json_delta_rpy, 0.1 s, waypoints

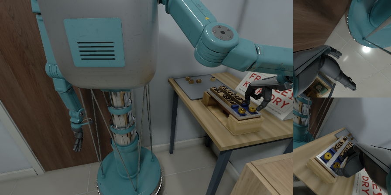R -116 -577 916, 1 0 -100, 93 38 0, 18, tips 15 24 124, 15 70 126, 7 44 74. L -74 278 542, -82 -3 -57, -54 -29 79, 96, tips 15 12 123, 21 -106 124, 4 -106 125. Base. Camera -648 -204 1268, 85 8 -52, 8 -100 -3

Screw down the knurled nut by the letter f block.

{"right": {"position": {"x": 0.1, "y": 0.0, "z": -0.4}, "rotation": {"roll": 0.2, "pitch": 0.4, "yaw": 38.1}, "thumb": {"thumb_x": 0.3, "thumb_y": 0.3, "thumb_z": 0.0}, "index": {"index_x": -0.1, "index_y": -0.3, "index_z": 0.0}, "middle": {"middle_x": -0.1, "middle_y": -0.7, "middle_z": -0.7}}, "left": {"position": {"x": 0.4, "y": 0.1, "z": -0.1}, "rotation": {"roll": 0.0, "pitch": -0.2, "yaw": 0.0}, "thumb": {"thumb_x": 0.0, "thumb_y": -0.1, "thumb_z": 0.0}, "index": {"index_x": 0.0, "index_y": 0.1, "index_z": 0.0}}, "base": {"forward": 0.5, "left": -0.3, "turn_left": 0.0}}
